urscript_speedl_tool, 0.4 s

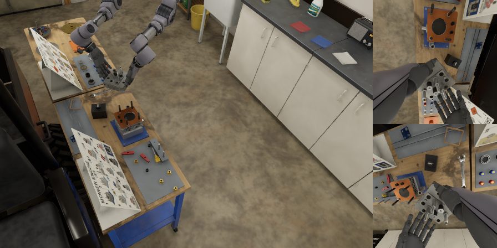R -327 957 1116, 93 23 -29, -21 97 11, 30, tips 55 104 75, 30 144 96, 5 155 101, -20 145 97, -44 122 85. L -286 957 1102, -92 23 32, -23 -97 4, 29, tips 55 -104 75, 30 -142 99, 5 -153 102, -20 -144 98, -44 -122 86. Base. Camera 1256, 7 78 62, 100 -9 0

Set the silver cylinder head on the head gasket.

speedl(in_tool([0.000, 0.000, 0.000, 0.00, 0.00, 0.00]), a=5) # right
rq_move(216) # right
set_thumb([0.000, 0.000, 0.000]) # right
set_index([0.000, 0.000, 0.000]) # right
set_middle([0.000, -0.002, -0.002]) # right
set_ring([0.000, 0.000, 0.000]) # right
set_little([0.000, 0.000, 0.000]) # right
speedl(in_tool([0.000, 0.000, 0.000, 0.00, 0.00, 0.00]), a=5) # left
rq_move(217) # left
set_thumb([0.000, 0.000, 0.000]) # left
set_index([0.002, 0.001, -0.002]) # left
set_middle([0.000, -0.001, -0.002]) # left
set_ring([0.000, 0.003, 0.004]) # left
set_little([0.000, 0.000, 0.000]) # left
set_base([0.039, 0.162, -0.218])
